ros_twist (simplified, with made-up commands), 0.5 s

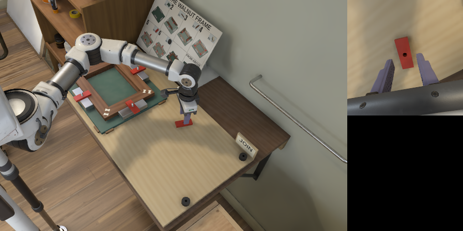R 772 -84 66, -1 1 -100, 34 94 0, 41. Base. Camera 260 -658 1028, 39 49 -78, 82 -58 5

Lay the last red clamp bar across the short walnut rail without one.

twist: {linear: {x: -0.001, y: -0.001, z: -0.021}, angular: {x: 0.00, y: 0.00, z: 0.00}}
gripper: {position: 0.041}
cmd_vel: {linear: {x: 0.000, y: 0.000}, angular: {z: 0.000}}
